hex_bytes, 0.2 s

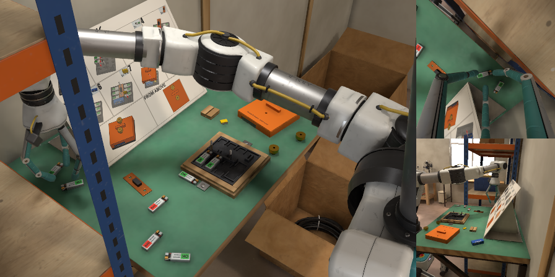R -319 670 652, 0 100 3, -90 -2 43, 40, tips 0 -26 200, 23 13 199, -23 13 200. Camera 1582, 0 66 75, 100 1 0

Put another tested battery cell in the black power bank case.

7C68B2866800800800C4F800800800800800800800800800
